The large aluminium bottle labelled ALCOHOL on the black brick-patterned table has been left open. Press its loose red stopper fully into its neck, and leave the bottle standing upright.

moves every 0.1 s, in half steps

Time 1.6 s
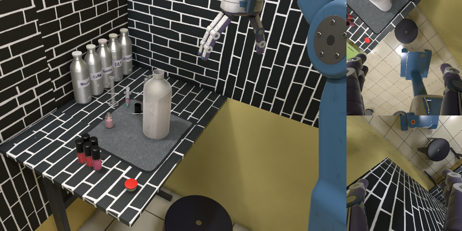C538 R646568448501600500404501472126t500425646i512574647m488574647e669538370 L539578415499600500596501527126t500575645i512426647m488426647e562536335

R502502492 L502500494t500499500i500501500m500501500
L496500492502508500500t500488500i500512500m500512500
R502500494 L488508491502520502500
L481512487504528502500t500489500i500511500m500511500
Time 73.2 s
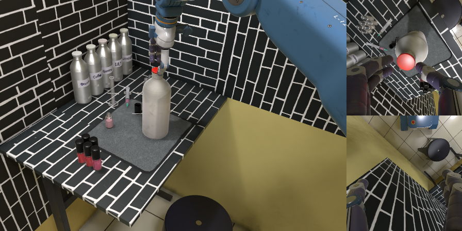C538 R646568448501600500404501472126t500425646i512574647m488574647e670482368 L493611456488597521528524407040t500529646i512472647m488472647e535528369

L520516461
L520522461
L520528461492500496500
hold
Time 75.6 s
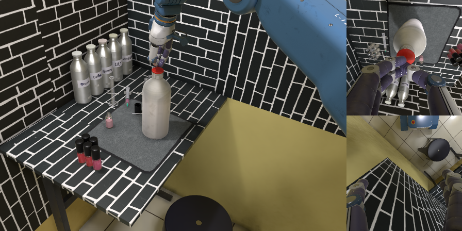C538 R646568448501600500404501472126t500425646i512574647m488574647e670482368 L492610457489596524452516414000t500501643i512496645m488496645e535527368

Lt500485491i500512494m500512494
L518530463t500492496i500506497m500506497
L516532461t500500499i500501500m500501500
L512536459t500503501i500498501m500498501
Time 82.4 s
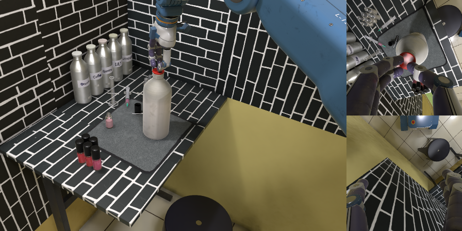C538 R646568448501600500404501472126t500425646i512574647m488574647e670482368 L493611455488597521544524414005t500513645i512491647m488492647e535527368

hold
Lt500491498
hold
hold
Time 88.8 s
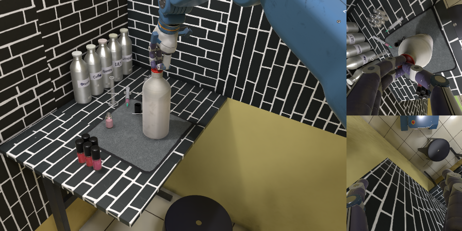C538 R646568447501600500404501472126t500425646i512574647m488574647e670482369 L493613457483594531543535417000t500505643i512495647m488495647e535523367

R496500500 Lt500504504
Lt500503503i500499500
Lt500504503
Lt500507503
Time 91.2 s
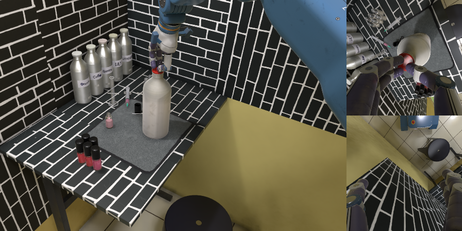C538 R646568448501600500404501472126t500425646i512574647m488574647e670482368 L493612455484594530543534416002t500511642i512492646m488492647e535521366

hold
hold
hold
L507512482
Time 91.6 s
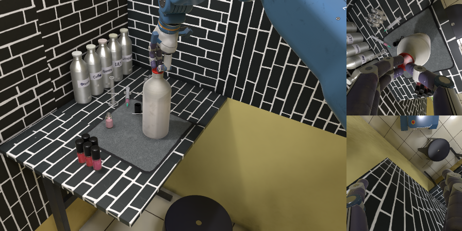C538 R646569448501600500404501472126t500425646i512574647m488574647e670482368 L493612455484594530543534416002t500511643i512492646m488492647e535521366

L507514480
hold
Lt500501501
hold
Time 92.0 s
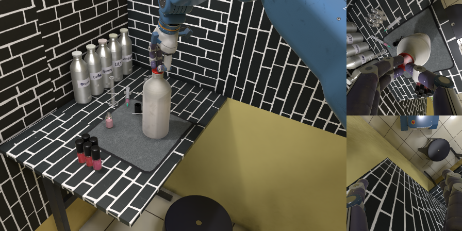C538 R646568448501600500404501472126t500425646i512574647m488574647e670482368 L493613455484594530543534416001t500510643i512492646m488492647e535521366

hold
L507514482494514502500t500515503i500486500m500486500
L507514480490528504500t500532503i500476500m500476500
L509516478488534505500t500536502i500475500m500475500
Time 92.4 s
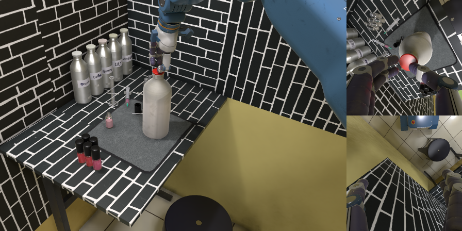C538 R646568448501600500404501472126t500425646i512574647m488574647e670482368 L493611456485594530531533411026t500521644i512478647m488478647e535521366

L509522478488536505500t500534501
L507530478488536505500t500529500i500492500
L505534478488536505500t500524500
L503536480488536505500t500520501
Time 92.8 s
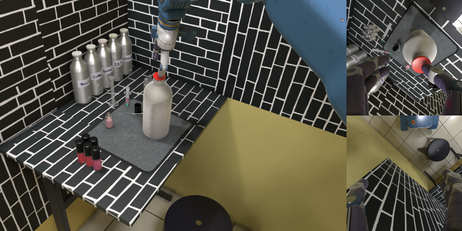C538 R647568447501600500404500472126t500425646i512574647m488574647e670482369 L495610454488596527506528404058t500541642i512466647m488466647e535522366

L501538486490536506500t500516502
L500538492494536506500t500512503
L498536494496534506500t500507504
L498538494496534506500t500501504
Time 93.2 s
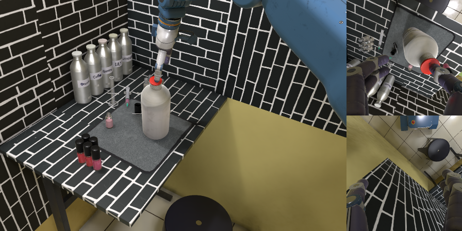C538 R647568447500600500404500472126t500425646i512574647m488574647e670482369 L495611452490597521481519404072t500555644i512466647m488466647e535524367

L496538496498536504500t500494503
L498536498500538502500t500486503
L500536498502536502500t500480503
L502536496502536502500t500478502
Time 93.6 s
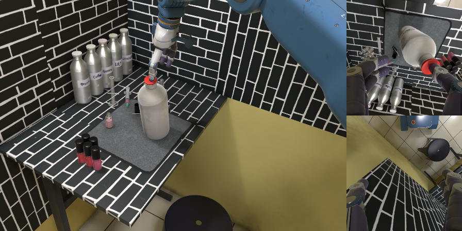C538 R647568447501600500404501472126t500425646i512574647m488574647e670482369 L495612452490598517456511411067t500550646i512466647m488466647e536527368

L502538494502536500500t500478501
L502540494502536500500t500481500
L500540492500536500500t500487500
L500538490498536500500t500497501
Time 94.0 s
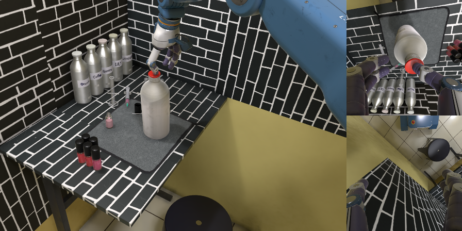C538 R647568447501600500404501472126t500425646i512574647m488574647e670482369 L495613454491598517434507425038t500521643i512466647m488466647e536528369

L503536484496536498500t500506503
L507536476492536500500t500512504
L511536467490536500500t500516504
L514538463488536501500t500518503
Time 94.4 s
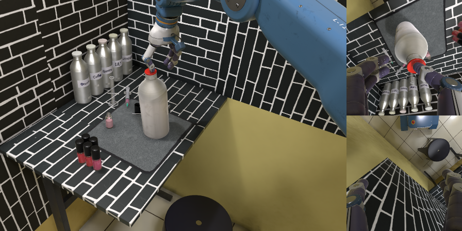C538 R646568447501600500404501472126t500425646i512574647m488574647e670482368 L494612456491598518419503442041t500524645i512466647m488466647e535530370

L514540461486532499500t500517502
L516542461488522499500t500513501
Lt500510500
hold
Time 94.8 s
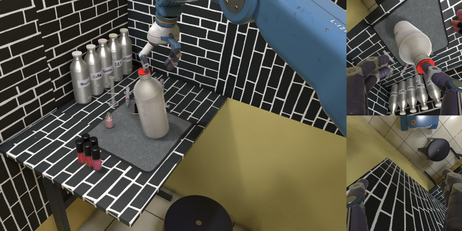C538 R646568448501600500404501472126t500425646i512574647m488574647e670482368 L494612457490598518411499455058t500541646i512466647m488466647e536531370

Lt500502500
Lt500499500
Lt500497500
L520540457490500492500t500496500
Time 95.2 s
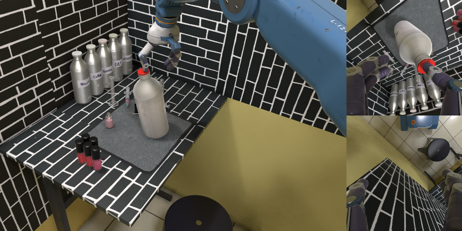C538 R646568448501600500404501472126t500425646i512574647m488574647e670482368 L494612457490598518411499455059t500541646i512466647m488466647e536531370

Lt500496500
Lt500496500
Lt500495500
hold
